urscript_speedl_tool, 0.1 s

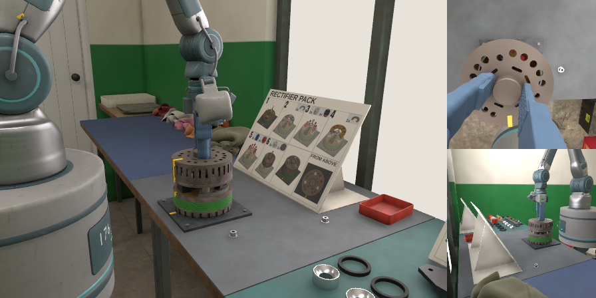R -47 243 818, 2 100 -4, 20 -4 -98, 43. Camera 399, 0 27 96, 100 0 0

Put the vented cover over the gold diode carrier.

speedl(in_tool([0.000, -0.001, 0.026, 0.00, 0.00, 0.00]), a=5)
rq_move(160)
